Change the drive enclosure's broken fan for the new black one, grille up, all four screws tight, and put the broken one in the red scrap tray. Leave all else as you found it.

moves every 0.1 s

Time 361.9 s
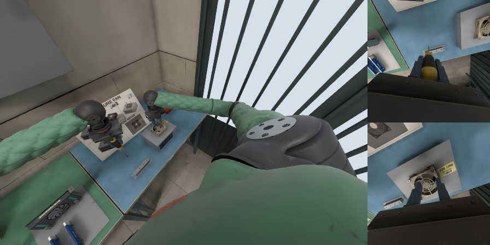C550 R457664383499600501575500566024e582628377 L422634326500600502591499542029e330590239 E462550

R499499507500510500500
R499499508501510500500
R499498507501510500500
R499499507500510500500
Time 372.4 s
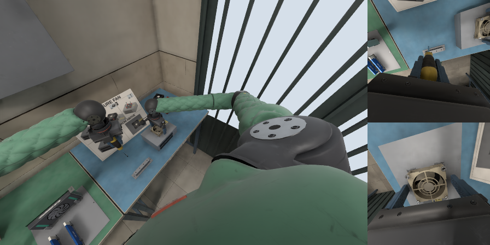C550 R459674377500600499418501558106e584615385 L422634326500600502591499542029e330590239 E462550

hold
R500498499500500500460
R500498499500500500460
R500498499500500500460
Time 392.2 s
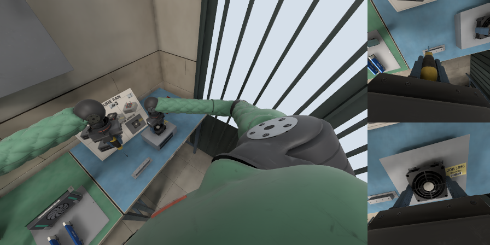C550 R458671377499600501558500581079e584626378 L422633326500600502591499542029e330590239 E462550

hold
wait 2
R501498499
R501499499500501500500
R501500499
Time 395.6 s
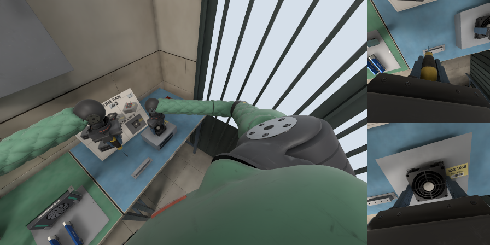C550 R458673378499600501559500581079e584626378 L422633326500600502591499542029e330590240 E462550

hold
R500498499
hold
hold
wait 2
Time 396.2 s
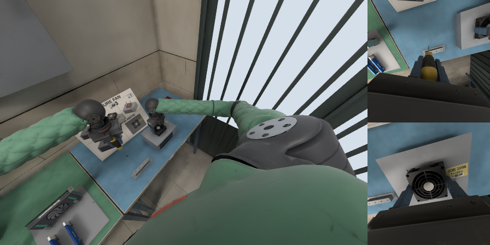C550 R458673377499600501559500581079e584626378 L422633326500600502591499542029e330590239 E462550

hold
hold
R500498498
hold
R500499498500500500519
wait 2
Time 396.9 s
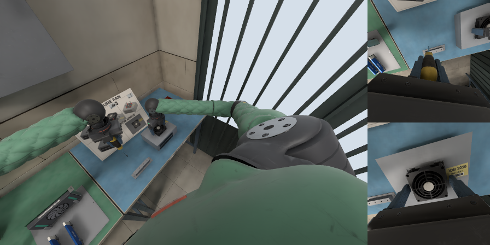C550 R458673377499600501559500581098e584626378 L422633326500600502591499542029e330590239 E462550

hold
R500498499
R500494499
R501490499
R500483499
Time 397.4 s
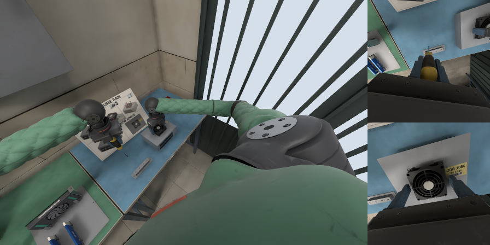C550 R458672377499600501559500581098e585626378 L422633326500600502591499542029e330590239 E462550

R500478502
R503479512
R507485523
R510492533
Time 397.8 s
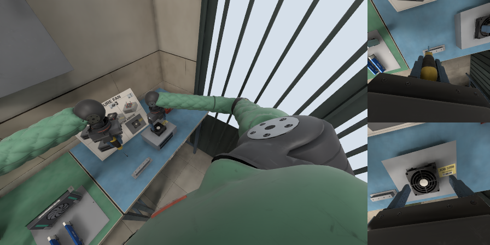C550 R460664383499600501559500581098e586622380 L422633326500600502591499542029e331590240 E462550

R512498538500500500460
R512500540501500500460
R511499540501500500460
R512499541500500500460
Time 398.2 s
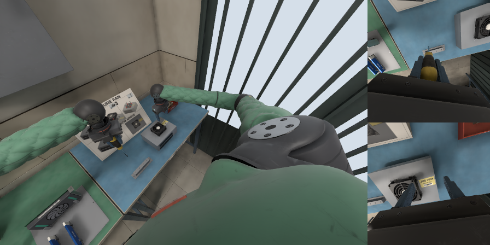C550 R464664400499600501559500581062e590617381 L422633326500600502591499542029e330590239 E462550

R512499540500500500460
R511500540
R511500540
R508503540
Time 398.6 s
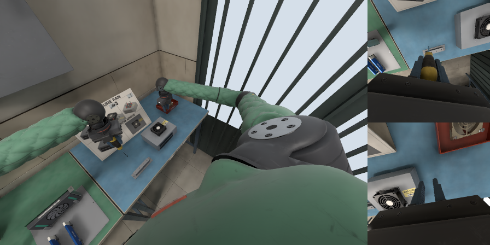C550 R469665418499600500559500581022e591614383 L422633326500600502591499542029e330590239 E462550

R503507539
R497512538
R494515536
R492517535e470505507
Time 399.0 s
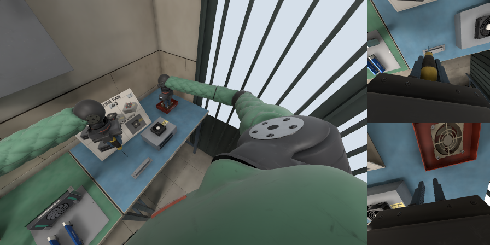C550 R469670435499600500559500581022e585615384 L422633326500600502591499542029e330590239 E462550

R493518533
R494518525
R497517515
R499513505
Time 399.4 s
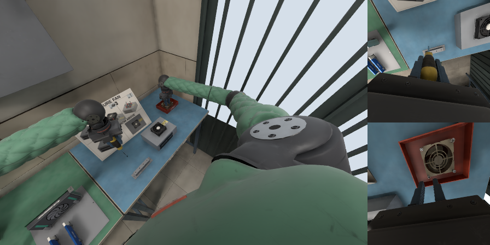C550 R467679447499600500559500581022e578616385 L422633325500600502591499542029e330590239 E462550

R500509500
hold
hold
R500498499
